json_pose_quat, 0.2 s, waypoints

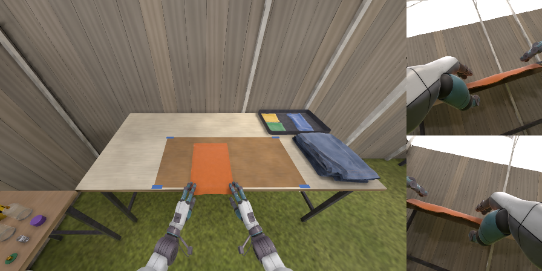R 453 -163 768, 76 40 -51, 56 -1 83, 69, tips 22 51 152, 31 138 150, 6 143 152. L 451 56 769, 77 -39 -51, -56 -1 -83, 70, tips 22 -50 152, 31 -139 150, 6 -143 153. Base. Head 0 42. Camera 120 0 1551, 74 0 -67, 0 -100 0
{"right": {"position": [0.453, -0.163, 0.768], "rotation": [0.199, 0.546, 0.676, 0.453], "gripper": 0.069, "thumb": [0.022, 0.051, 0.152], "index": [0.031, 0.138, 0.150], "middle": [0.006, 0.143, 0.152]}, "left": {"position": [0.451, 0.056, 0.769], "rotation": [0.202, -0.547, 0.675, -0.451], "gripper": 0.070, "thumb": [0.022, -0.050, 0.152], "index": [0.031, -0.139, 0.150], "middle": [0.006, -0.143, 0.153]}, "base": [0.000, 0.000, 0.000], "head": [-0.001, 0.732]}

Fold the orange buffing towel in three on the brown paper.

{"right": {"position": [0.452, -0.162, 0.768], "rotation": [0.199, 0.547, 0.676, 0.452], "gripper": 0.070, "index": [0.031, 0.140, 0.150]}, "left": {"position": [0.449, 0.057, 0.769], "rotation": [0.202, -0.548, 0.676, -0.450], "thumb": [0.022, -0.051, 0.152], "index": [0.031, -0.141, 0.149]}, "head": [-0.001, 0.731]}
